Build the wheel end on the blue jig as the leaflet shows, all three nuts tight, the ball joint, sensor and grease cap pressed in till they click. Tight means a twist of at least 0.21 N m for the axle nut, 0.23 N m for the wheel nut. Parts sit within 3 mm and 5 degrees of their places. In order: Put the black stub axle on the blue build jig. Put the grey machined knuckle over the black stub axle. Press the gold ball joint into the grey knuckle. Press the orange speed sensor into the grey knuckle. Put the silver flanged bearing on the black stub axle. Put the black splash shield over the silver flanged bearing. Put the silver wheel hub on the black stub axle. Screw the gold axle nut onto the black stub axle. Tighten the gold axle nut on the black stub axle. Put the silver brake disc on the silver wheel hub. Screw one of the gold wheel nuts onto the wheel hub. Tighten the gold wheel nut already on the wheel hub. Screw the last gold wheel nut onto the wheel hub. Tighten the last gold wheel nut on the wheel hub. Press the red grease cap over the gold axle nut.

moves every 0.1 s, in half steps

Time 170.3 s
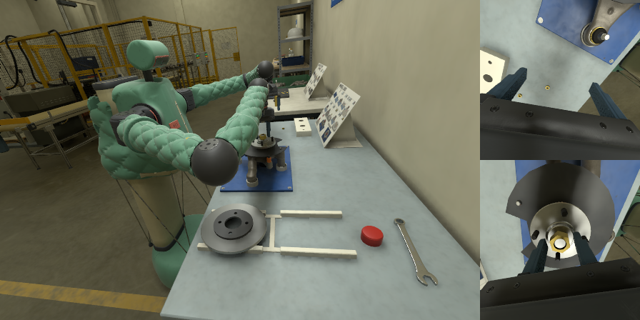C527 R515594490500600500402500481045e475559372 L530583555500600500400500492110e504553675

R496496498500502500496
hold
R498498499500500500500
R498498499
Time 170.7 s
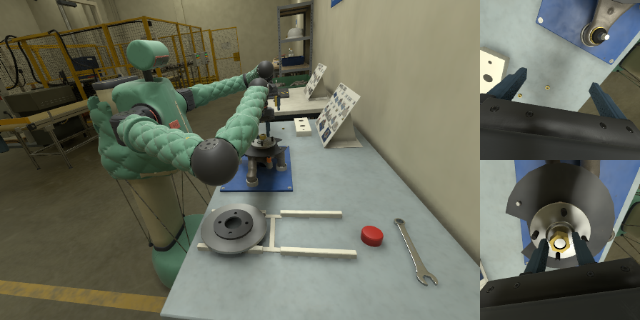C527 R515594490500600500402500482041e475559372 L530582555500600500400500492110e504553675

R498498499500500500496
hold
R496498498500500500496
hold
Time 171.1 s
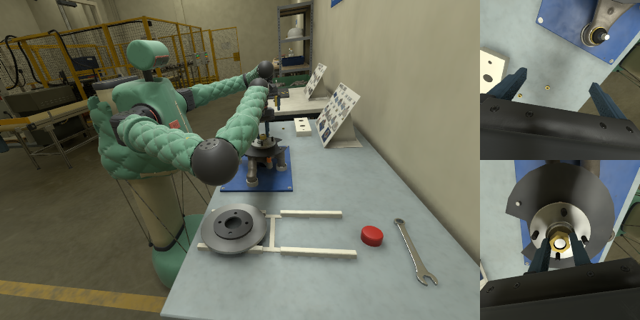C527 R515595490499600500402499482033e475559372 L530583555500600500400500492110e504553675

R498496499500500500496
R498496499
R498498499500500500496
hold
hold
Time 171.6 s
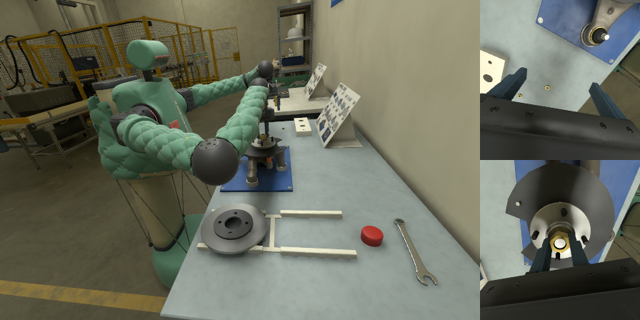C527 R515594490499600500402499482030e475559372 L530583555500600500400500492110e504553675

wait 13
R496498498
hold
hold
R496498498500510500500
R496498498500540500500
R498498499500566500500
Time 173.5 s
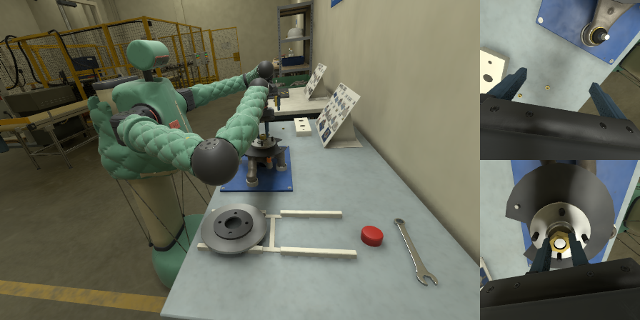C527 R515594490499600500400499494030e475558372 L530583555500600500400500492110e504553675

R498498499500578500500
R498498499501578498500
R498498499501580498500
R498498499500580500500
